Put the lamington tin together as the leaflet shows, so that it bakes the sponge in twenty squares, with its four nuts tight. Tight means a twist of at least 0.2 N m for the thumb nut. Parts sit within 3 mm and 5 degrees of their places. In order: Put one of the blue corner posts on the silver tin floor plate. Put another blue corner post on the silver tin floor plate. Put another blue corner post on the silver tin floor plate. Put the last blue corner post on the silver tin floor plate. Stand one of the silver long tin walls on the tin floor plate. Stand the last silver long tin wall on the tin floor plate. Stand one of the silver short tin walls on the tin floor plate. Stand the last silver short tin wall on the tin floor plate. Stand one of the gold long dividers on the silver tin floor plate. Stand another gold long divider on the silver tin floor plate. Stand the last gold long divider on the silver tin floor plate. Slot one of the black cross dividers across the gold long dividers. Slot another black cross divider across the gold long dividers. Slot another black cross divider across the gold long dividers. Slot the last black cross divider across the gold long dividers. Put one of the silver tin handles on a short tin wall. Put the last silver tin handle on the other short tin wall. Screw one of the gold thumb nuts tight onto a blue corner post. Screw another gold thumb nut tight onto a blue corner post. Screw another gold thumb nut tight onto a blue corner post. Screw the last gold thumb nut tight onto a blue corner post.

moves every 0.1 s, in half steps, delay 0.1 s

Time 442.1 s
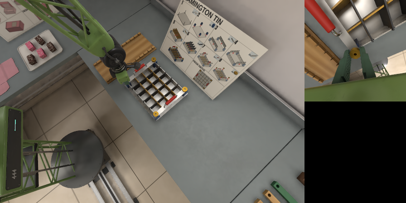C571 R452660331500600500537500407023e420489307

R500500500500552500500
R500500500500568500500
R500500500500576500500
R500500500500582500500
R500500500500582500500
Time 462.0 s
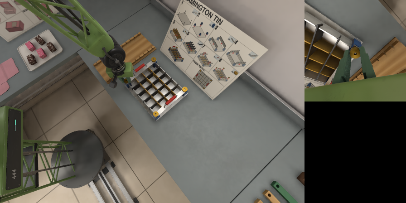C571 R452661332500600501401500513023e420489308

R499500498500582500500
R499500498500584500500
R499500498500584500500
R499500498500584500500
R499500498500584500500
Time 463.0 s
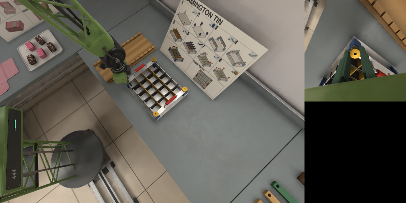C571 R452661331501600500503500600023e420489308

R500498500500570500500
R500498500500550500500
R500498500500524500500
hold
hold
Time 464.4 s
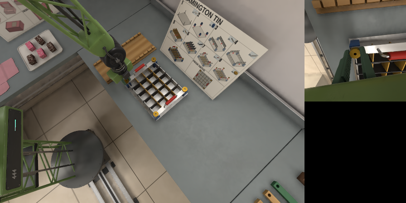C571 R452661331500600499569500572023e420489308

hold
R498496501500526500500
R498496501500546500500
R500496500500536500500
hold
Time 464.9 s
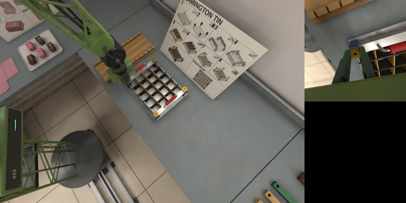C571 R452661331500600499583500556023e420489308

hold
hold
R498496501500526500500
R498496501500548500500
R500496500500536500500
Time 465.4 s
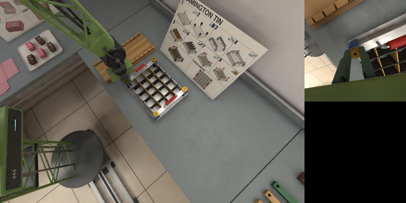C571 R452661331500600499592500540023e420489308

hold
R500496500502506499500
hold
R500496500500502500500
hold
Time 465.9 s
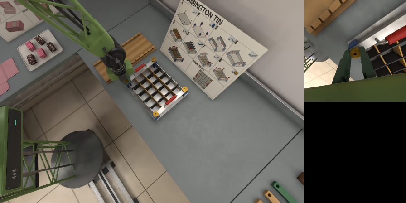C571 R452661331500600500594500534023e420489308

hold
R500496500500518500500
R500496500500530500500
R500496500500524500500
hold
hold
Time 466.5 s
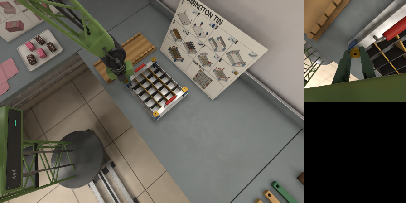C571 R452661331500600500598500522023e420489308

R500496500500504500515
R500496500500504500511
hold
hold
hold
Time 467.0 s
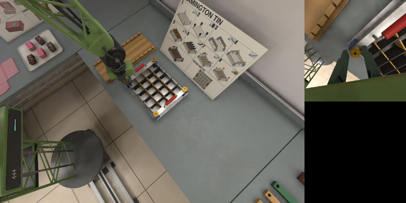C571 R452660331500600500598500520034e420488307

hold
hold
hold
R500502500
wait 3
R500492500
R500482500
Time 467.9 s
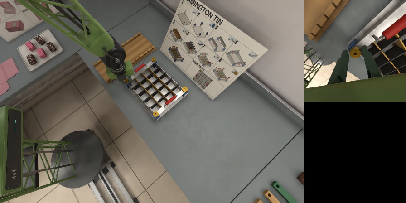C571 R452660331500600500598500520034e420488307

R497464499
R497452499
R493438497
R489430493500500500540
R472432485500500500540
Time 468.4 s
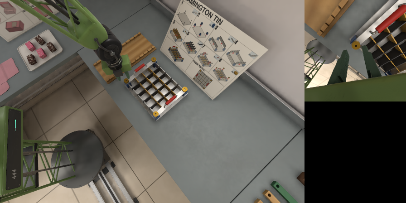C571 R451646331500600500598500520037e412478302

R457440480500500500540
R447444476498500501540
R447448476498500501540
R454456479500500500528
R461464482
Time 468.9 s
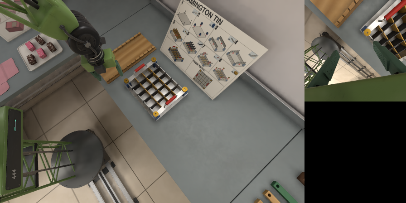C571 R439633325500600500598500520097e400467295

R473474487
R483482492
hold
R497498499
hold
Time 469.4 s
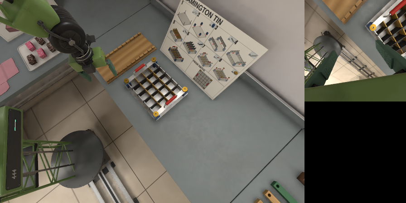C571 R434627323501600500598500520104e393461291

hold
hold
hold
hold
hold
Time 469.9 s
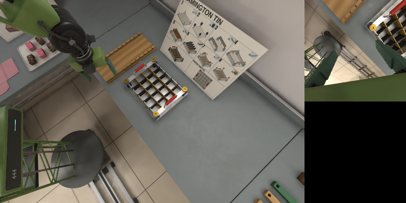C571 R434627323500600500598500520104e393461291

hold
hold
hold
hold
hold
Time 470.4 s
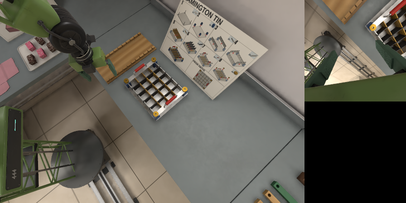C571 R434627323500600500598500520104e393461291

done
